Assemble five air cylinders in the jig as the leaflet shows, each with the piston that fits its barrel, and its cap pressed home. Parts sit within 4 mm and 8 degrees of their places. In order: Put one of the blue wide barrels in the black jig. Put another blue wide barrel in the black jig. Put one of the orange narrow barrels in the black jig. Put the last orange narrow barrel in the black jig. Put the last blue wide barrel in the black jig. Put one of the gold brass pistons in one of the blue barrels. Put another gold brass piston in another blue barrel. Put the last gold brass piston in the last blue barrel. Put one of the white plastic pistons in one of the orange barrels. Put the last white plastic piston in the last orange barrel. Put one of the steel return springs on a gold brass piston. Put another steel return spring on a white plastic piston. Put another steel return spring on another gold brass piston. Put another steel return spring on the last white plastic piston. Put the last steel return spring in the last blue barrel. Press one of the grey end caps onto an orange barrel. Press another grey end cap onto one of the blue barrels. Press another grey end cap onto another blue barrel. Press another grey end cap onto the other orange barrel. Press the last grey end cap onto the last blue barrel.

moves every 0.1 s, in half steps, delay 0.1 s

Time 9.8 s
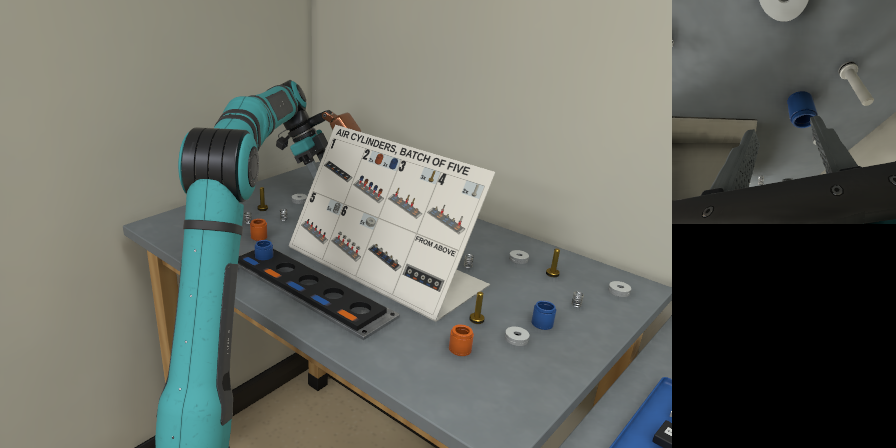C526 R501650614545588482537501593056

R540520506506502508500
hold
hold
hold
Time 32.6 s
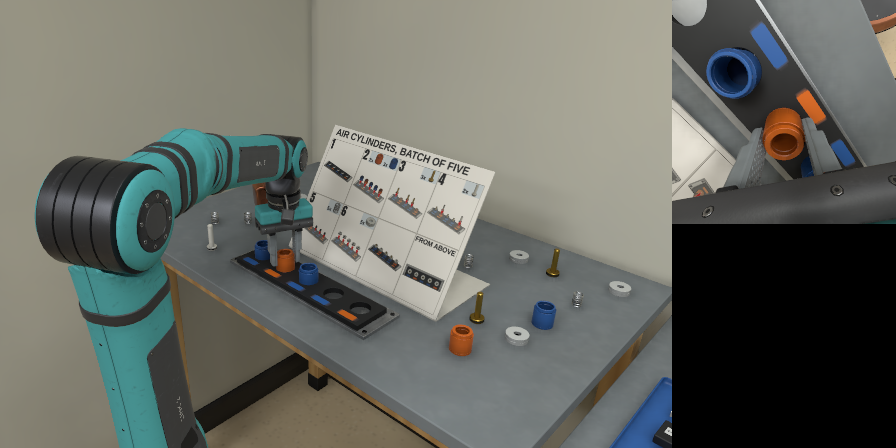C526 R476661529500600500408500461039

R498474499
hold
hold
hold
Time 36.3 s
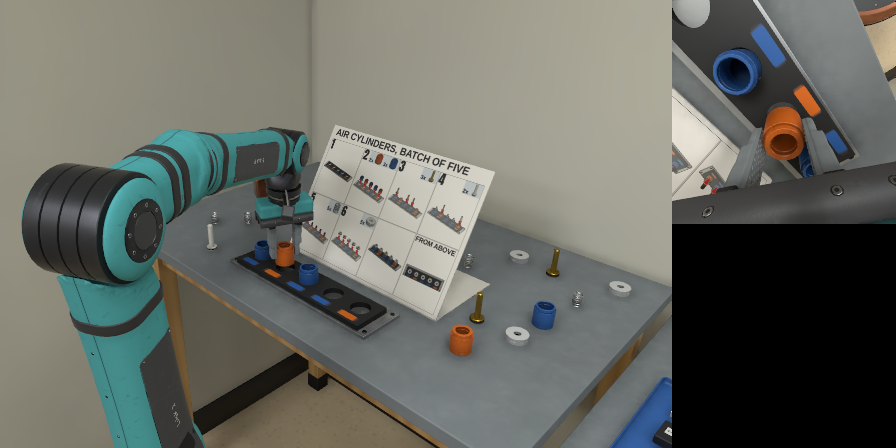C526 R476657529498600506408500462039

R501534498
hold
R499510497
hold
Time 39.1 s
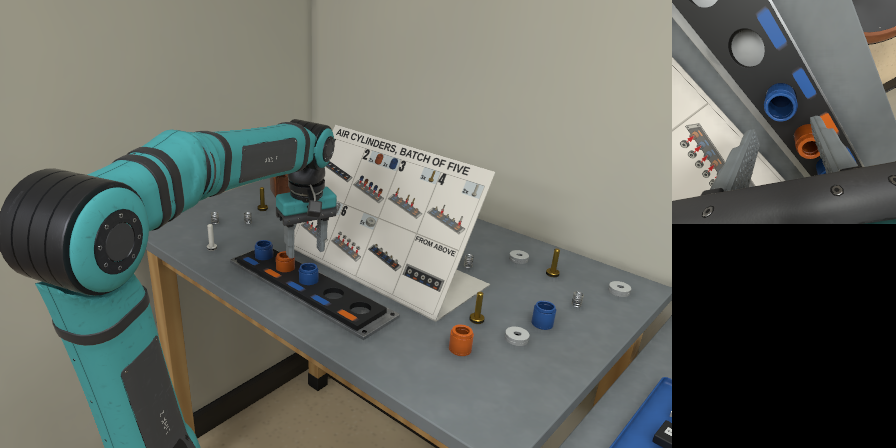C526 R490650518497600505410500456056

R617500408496486498500
R615502409495486497500
R616500409497486496500
R617498410496486495500
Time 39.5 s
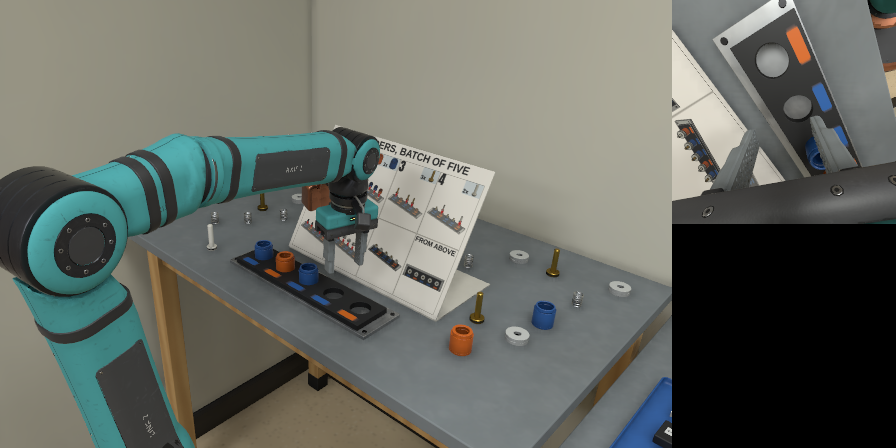C526 R510650503497600504414499449056

R617496412498486496500
R615496412495486497500
R614498412497486498500
R612502412495486497500
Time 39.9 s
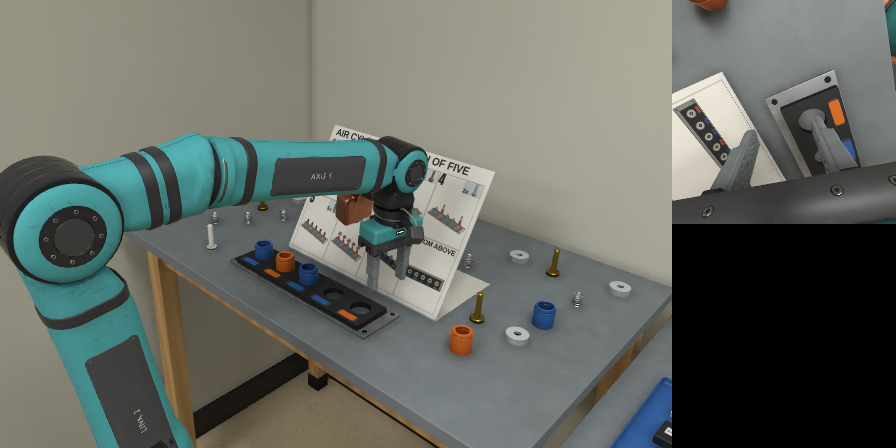C526 R529650489498600503419500442056

R610506414498486496500
R610514415496488495500
R606520418498488496500
R587528432497490497500
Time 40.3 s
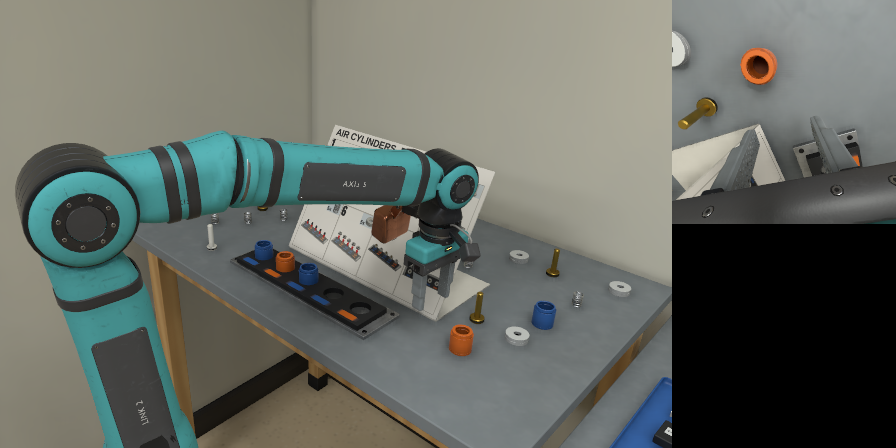C526 R548651475499600502424500435056

R563530448497492497500
R534522471
hold
hold
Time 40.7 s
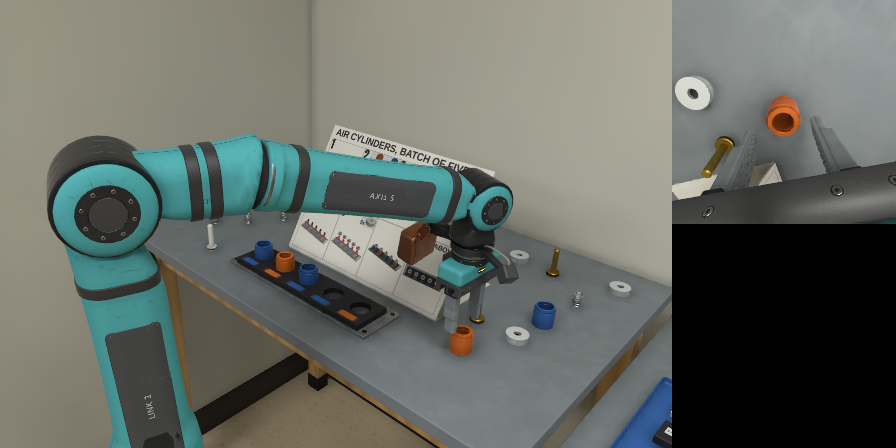C526 R558656466500600501426500432056

hold
hold
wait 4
R497518500
R497538500
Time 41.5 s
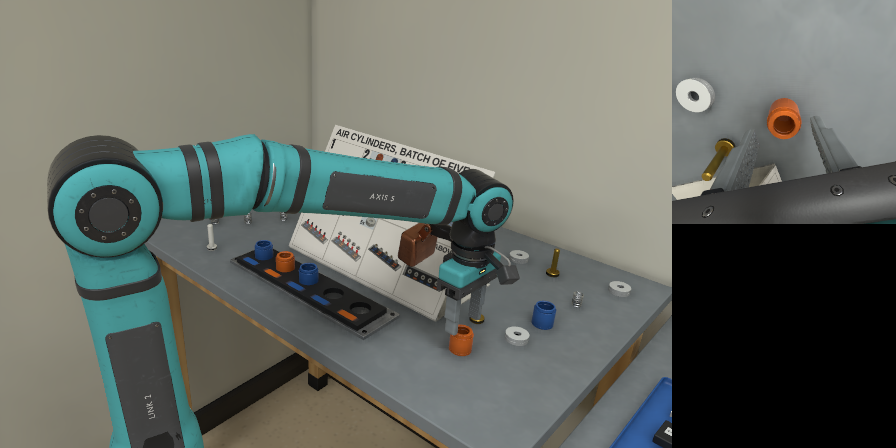C526 R559656466500600500426500432056

R497550500
R500544500
R499526499
R499512499
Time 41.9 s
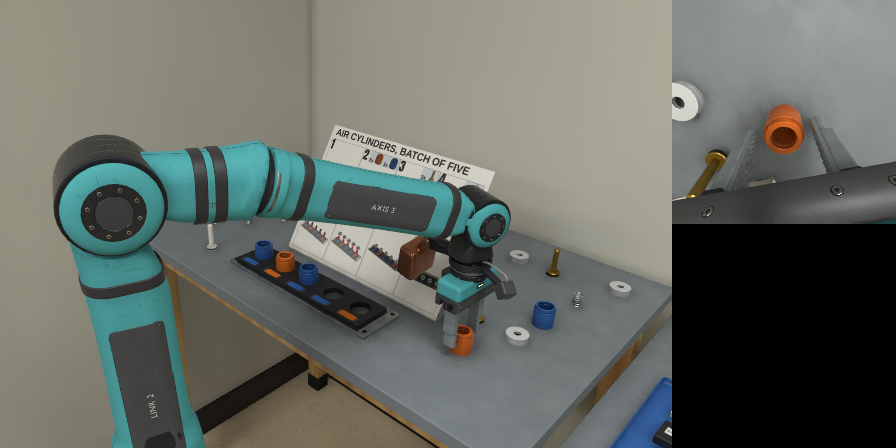C526 R558664466500600500426500432056

hold
hold
R500498500500500500474
hold
hold
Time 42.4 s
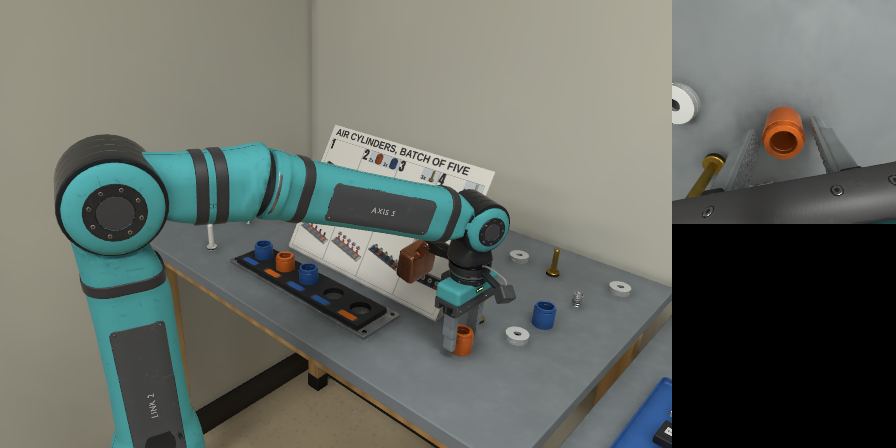C526 R558665466500600500426500432050

hold
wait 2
R494478500
R489456503500502500500
R468436514500508500500
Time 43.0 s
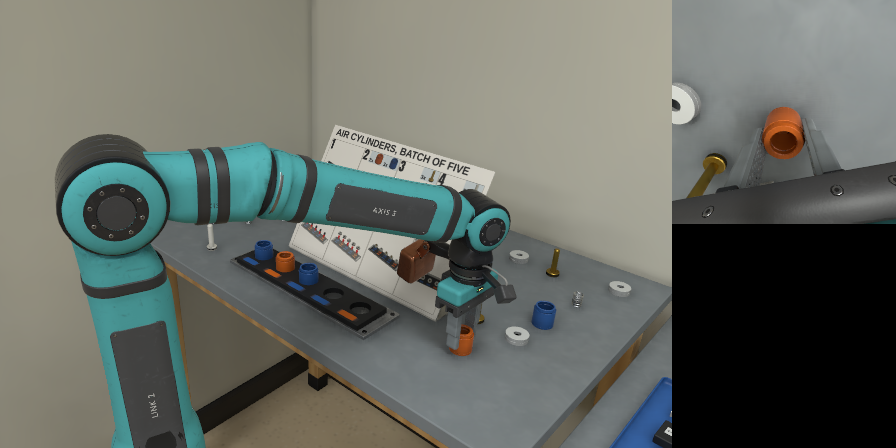C526 R558664466500600500426500432039

R445432528500514500500
R421430540500518500500
R409430548500520500500
R403444553500522500500
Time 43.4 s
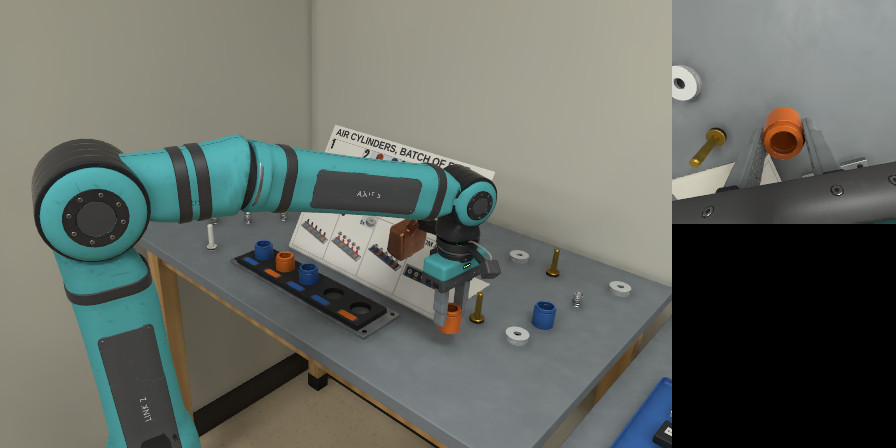C526 R551654470500600500422500437039

R398464555502522501500
R396492556502522501500
R396514556502522501500
R397530556502522501500
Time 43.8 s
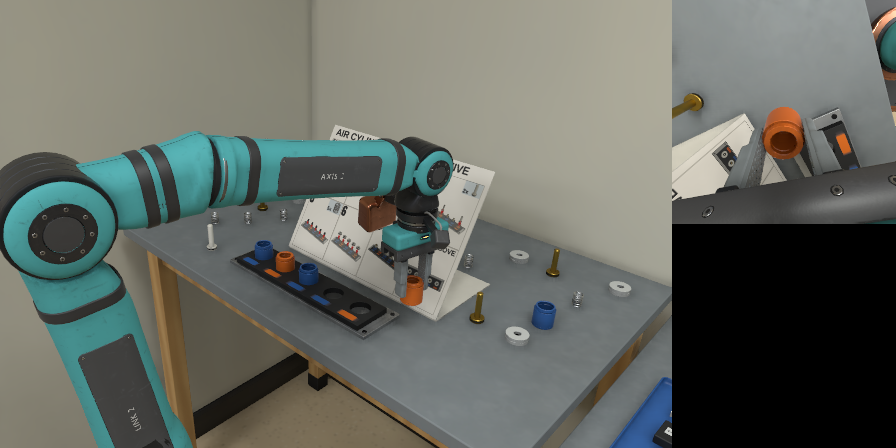C526 R535647479501600500415500448039

R402540554502522501500
R420540544502518501500
R442538532502512501500
R470526517
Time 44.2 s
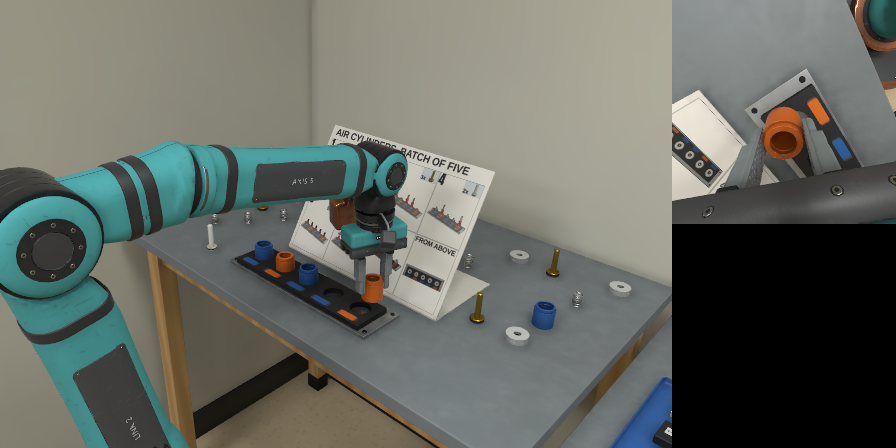C526 R518652489501600500409501459039

R486514507
hold
hold
hold
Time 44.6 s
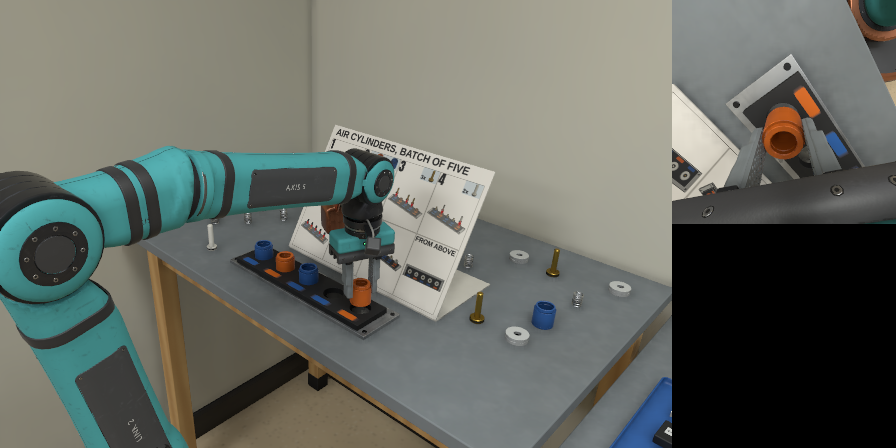C526 R515656491500600500408500461039

R500512500
R500526500
R499536502
R500534500
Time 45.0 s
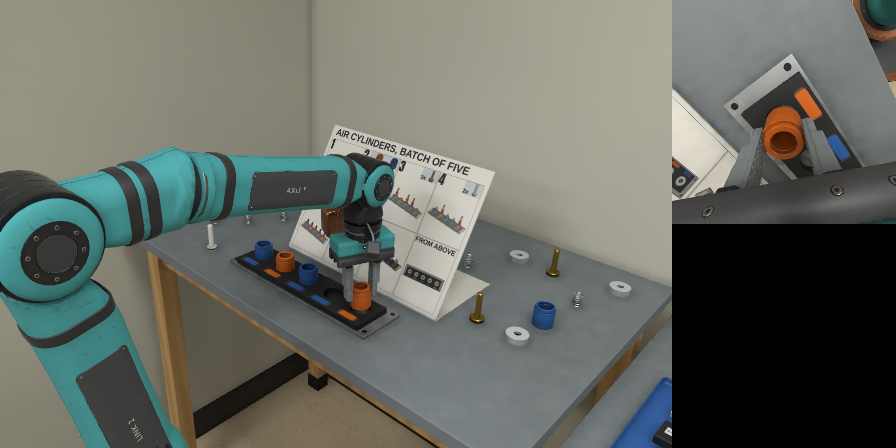C526 R515659491500600500408500461039

R498522499
hold
hold
R498498499
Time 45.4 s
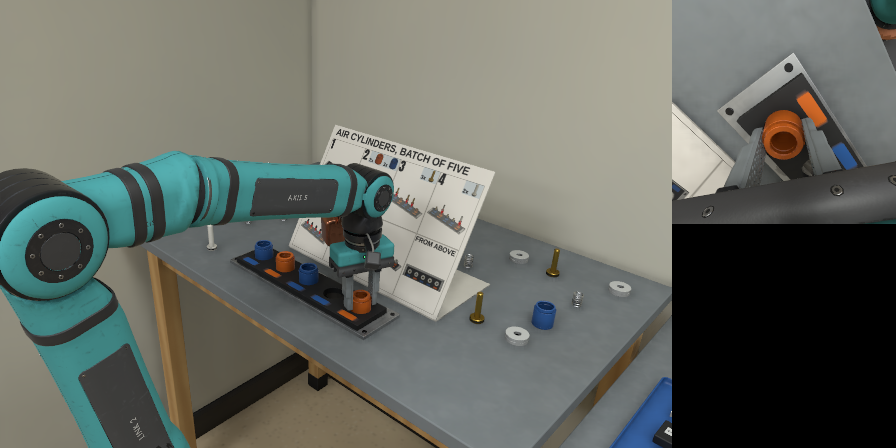C526 R515663491500600500408501461039

hold
R498498499499500502517
hold
hold
hold
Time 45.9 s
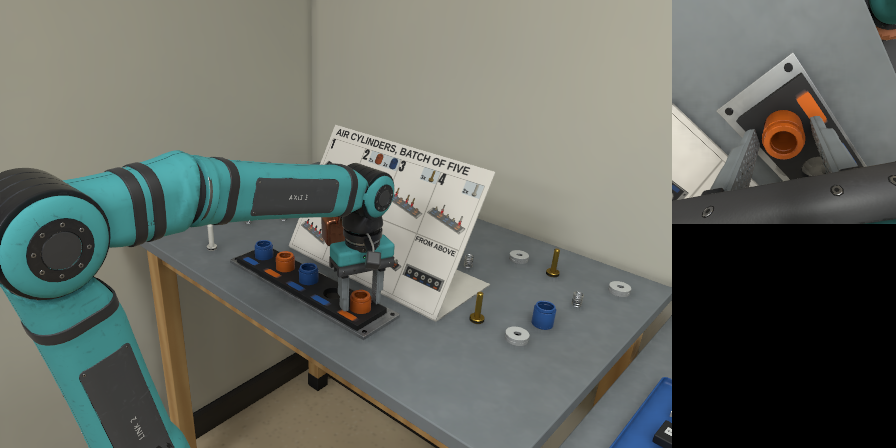C526 R515663491500600500408500461056

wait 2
R499472497
R501446498
R506432496
R514440493502502501500
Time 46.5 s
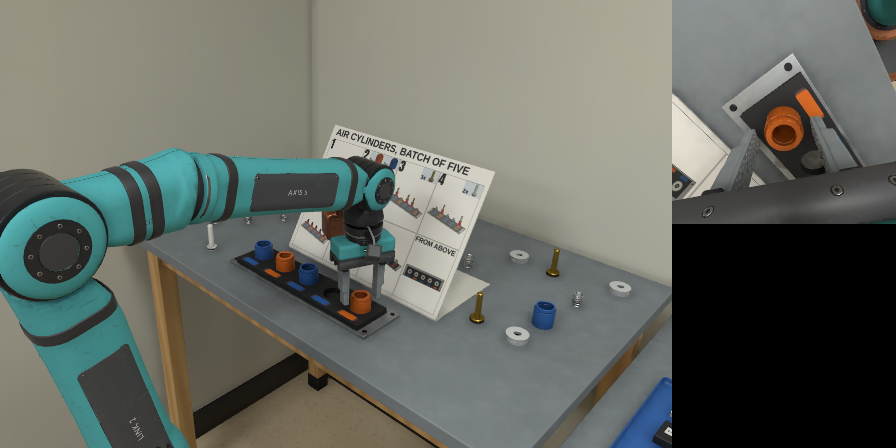C526 R515658491500600500408500461056

R537458485506502502500
R561470474511502505500
R588478461515500506500
R604482452518500508500
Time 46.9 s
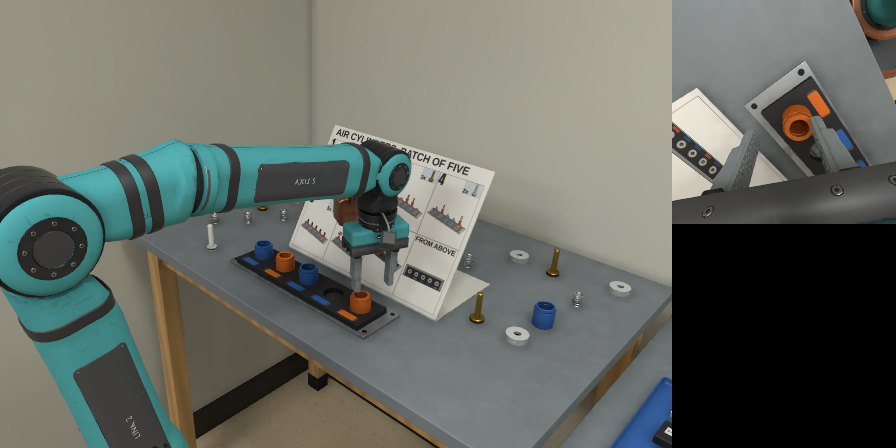C526 R522651488498600504408499462056

R614482447521502506500
R619484447521502506500
R618484446521502506500
R617484447519502507500
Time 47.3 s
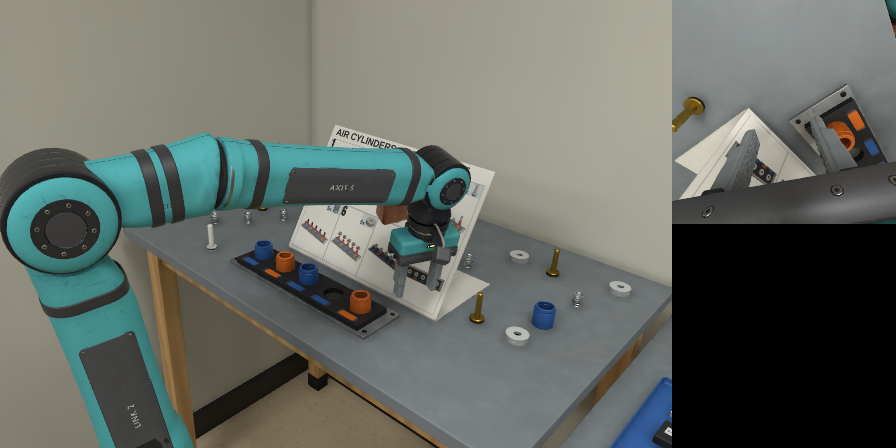C526 R541648480493598517407500462056

R619486447519502507500
R622488448517502506500
R625494455513504505500
R627498465508506503500
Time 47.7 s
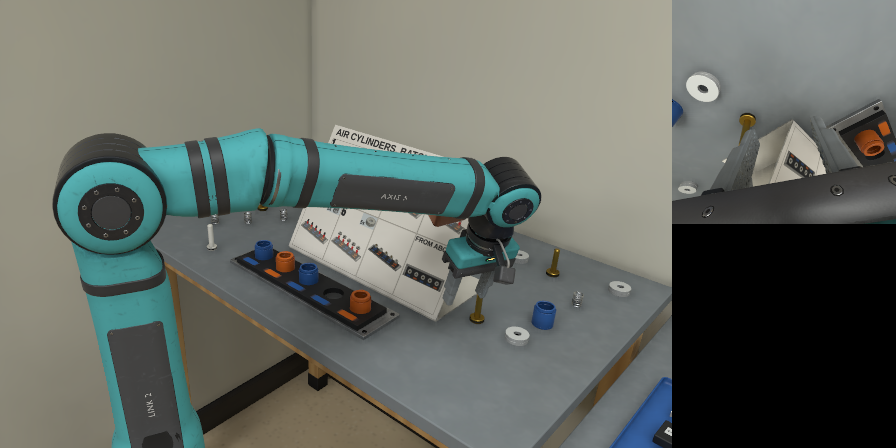C526 R562646471489595528407500463056

R627504483498508499500
R626510501491508495500
R622518521484508492500
R612524538478508491500
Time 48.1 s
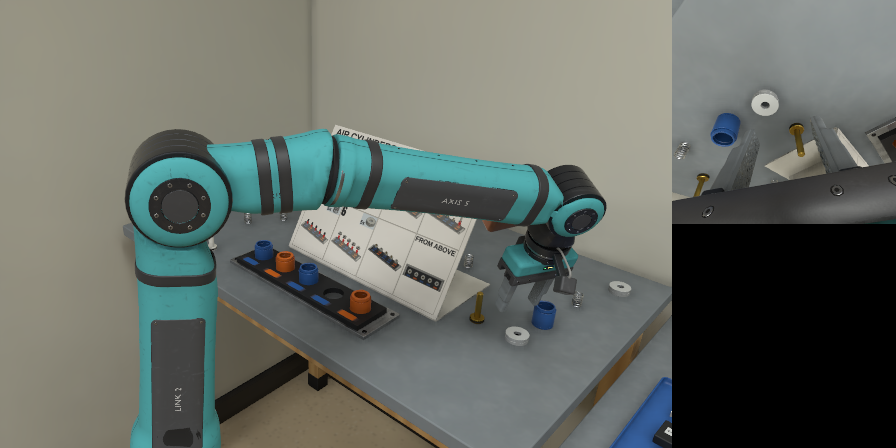C526 R584647468490596528406499467056

R593526552474506490500
R572524559472504489500
R544520565472496490500
R523518563474488490500
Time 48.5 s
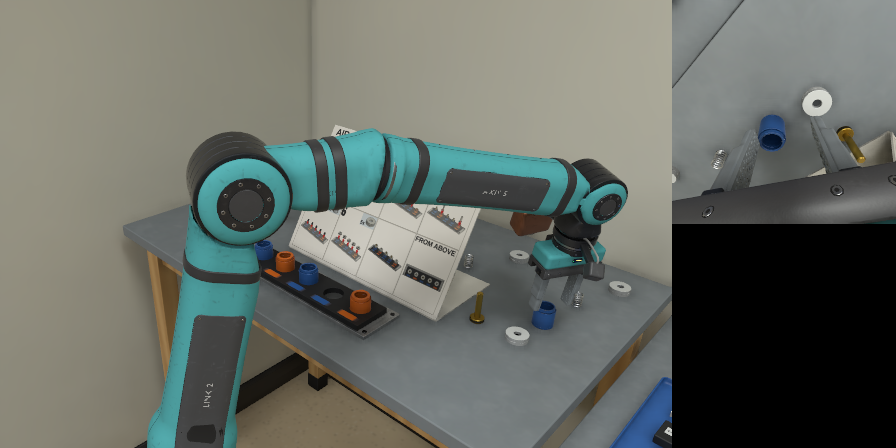C526 R599651477495599513404499470056

R508518557480484492500
R499520542485484493500
R497514525491490495500
R496506511
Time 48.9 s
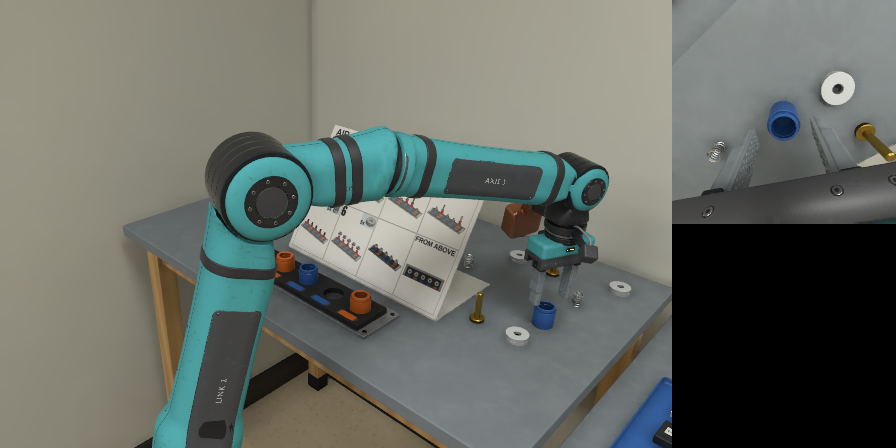C526 R601655486499600501407499462056

hold
hold
hold
R498520499
R497540497
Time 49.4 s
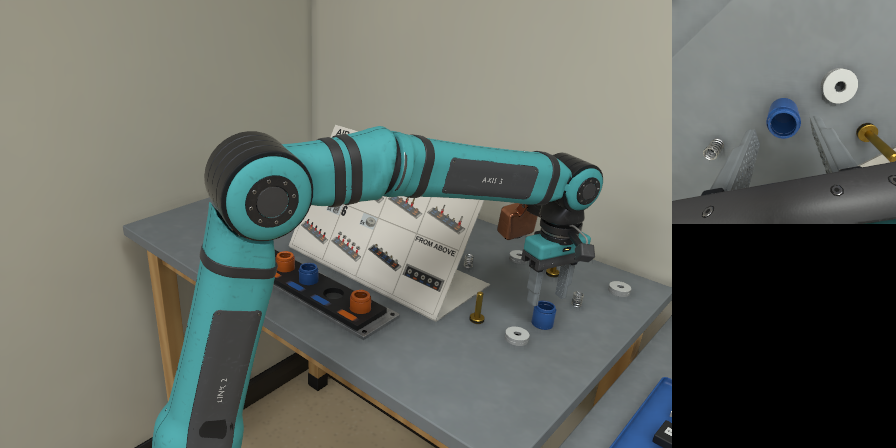C526 R601656487500600500408500461056

R497552497
R499544497
R499526497
hold
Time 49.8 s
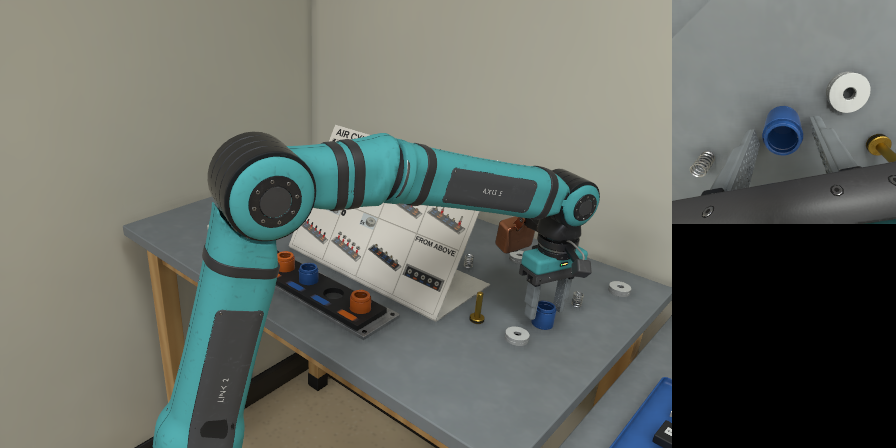C526 R601664486500600500408500461056

hold
hold
R498496499500500500475
hold
hold
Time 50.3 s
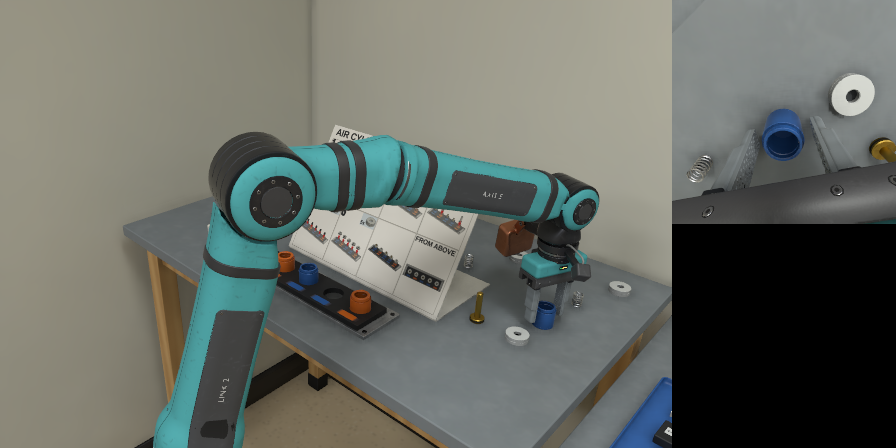C526 R601664486500600500408500461046

hold
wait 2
R500480496502502501490
R499464487507504503500
R496450468517508505500
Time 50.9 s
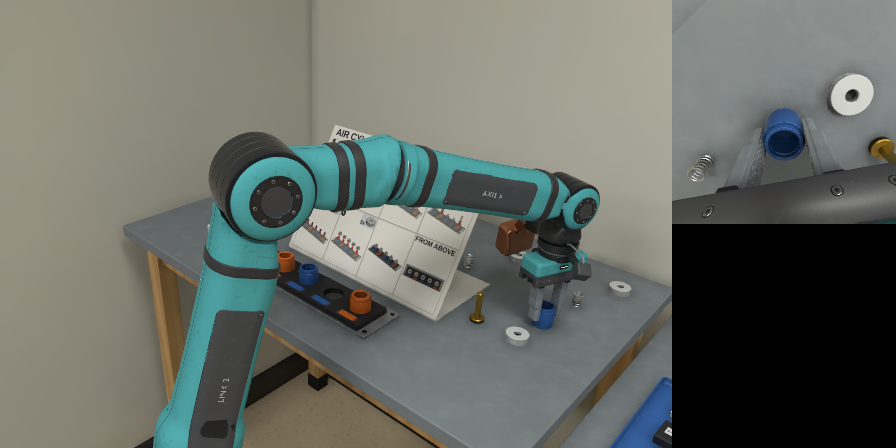C526 R601663486500600500408500462039

R491446449527510509500
R473442436534510511500
R455438432538506514500
R425436442535502514500
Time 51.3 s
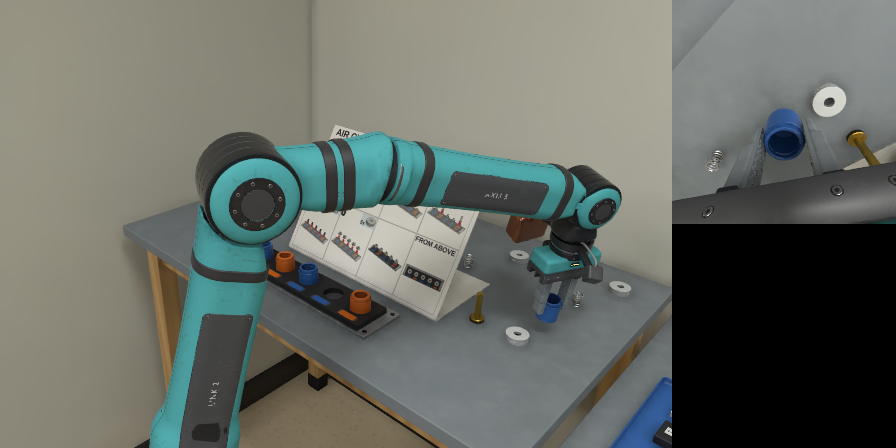C526 R599654478495599516406500467039

R398436457530496512500
R380450475522494509500
R372464487515494507500
R370482506507494504500
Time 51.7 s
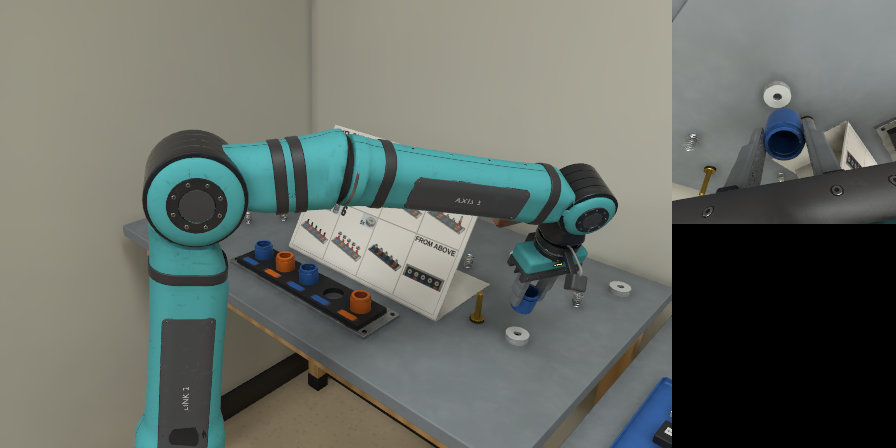C526 R583645471488594533406500465039

R370490523
R371496539494496498500
R373498549489498496500
R376500558485498495500
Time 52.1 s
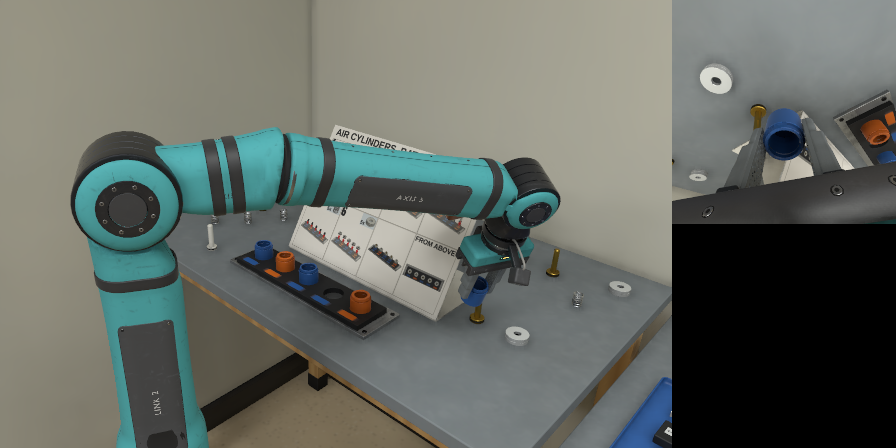C526 R561644475487594533407500463039

R378502563483498494500
R381504563483498494500
R384504562484498492500
R386504560485498494500
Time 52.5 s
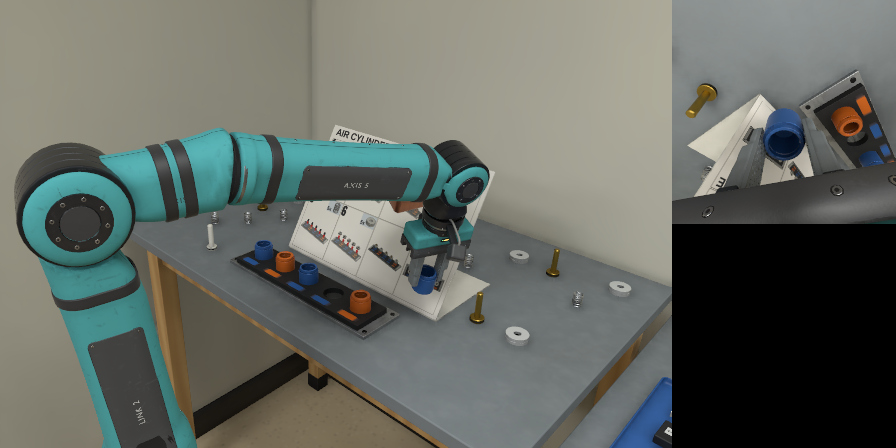C526 R541644485491597522407500462039

R385504559485500494500
R383508558483500493500
R381514557483500493500
R383526553481498493500
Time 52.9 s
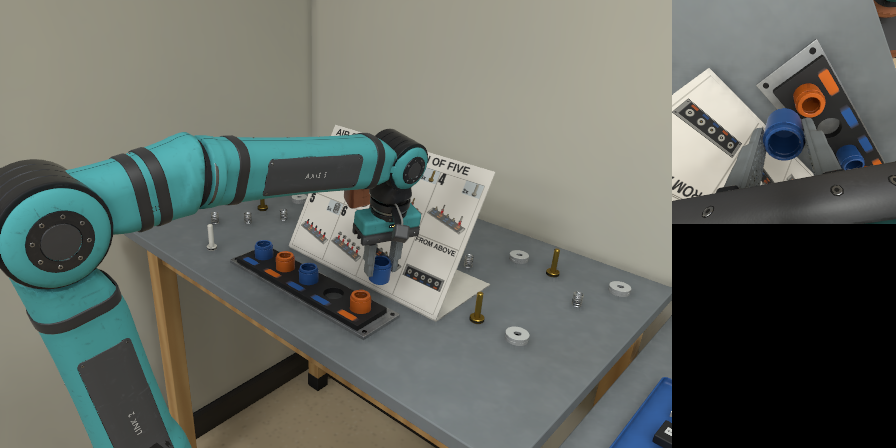C526 R521646495495599512407500462039

R392540550481498493500
R416550537485500494500
R443552524489500495500
R469536511
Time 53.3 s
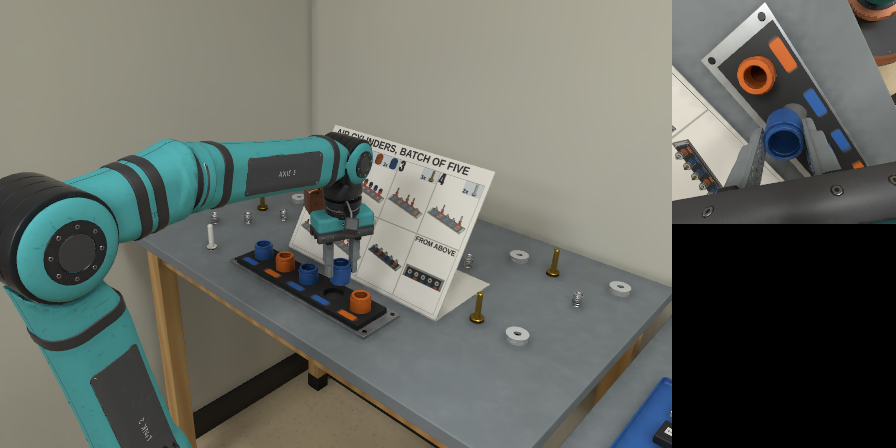C526 R504653503500600502408500461039

hold
hold
hold
R501510498
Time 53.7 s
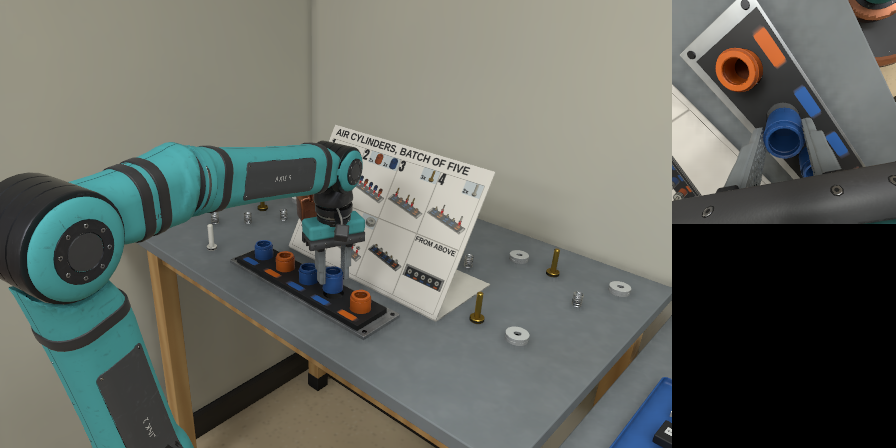C526 R502656504500600500408500461039

R501520498
R501530498
R499528497
R499520497
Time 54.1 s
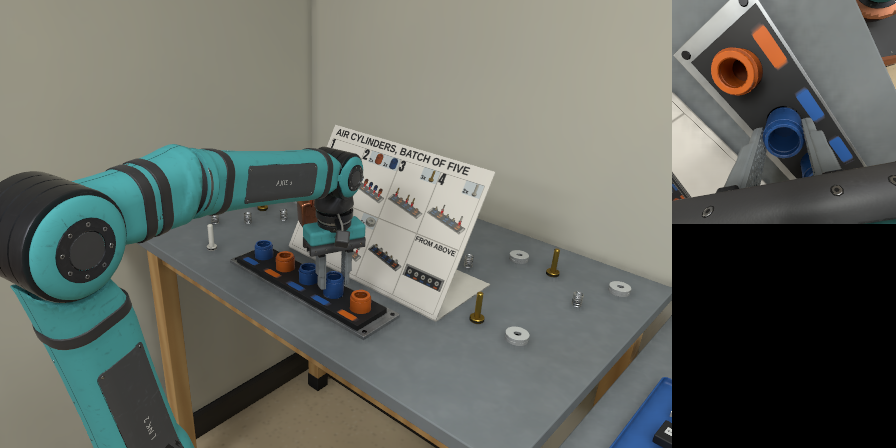C526 R502660504500600500408500461039

hold
hold
hold
R499498497500500500518
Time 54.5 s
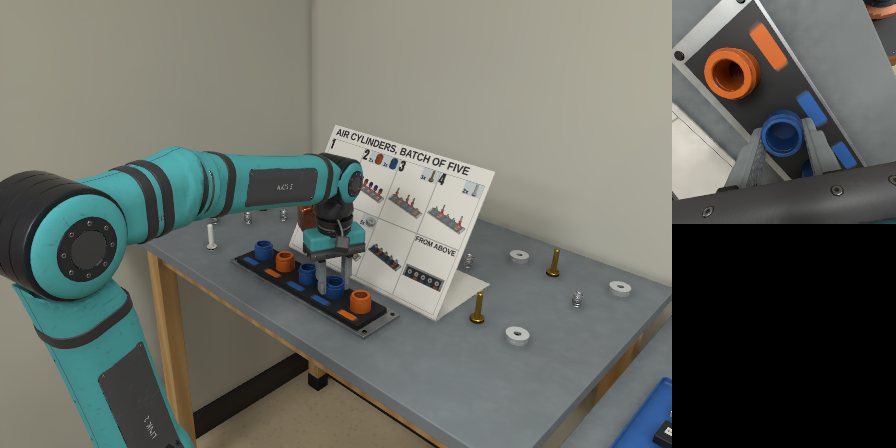C526 R502662504500600500408500461038

hold
hold
hold
hold
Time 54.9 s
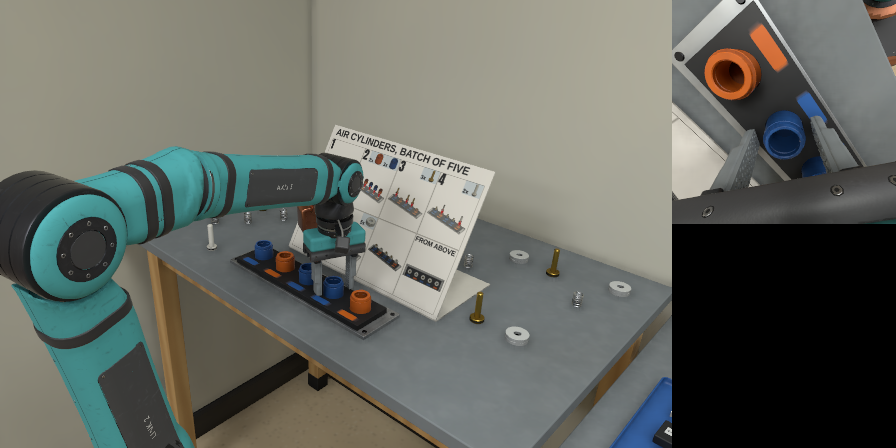C526 R502662503500600500408500461056

hold
R500470500
R504442502
R509420504
R517418505
R536416507502500501500
